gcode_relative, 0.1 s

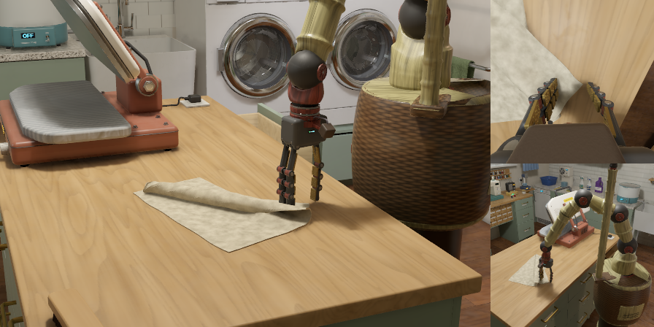R 180 522 929, 1 2 -100, -54 -84 -2, 65. Camera -306 1965 1505, 37 -87 -32, -92 -40 0

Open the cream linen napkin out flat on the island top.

G91 G1 X-0.2 Y0.6 Z-1.8
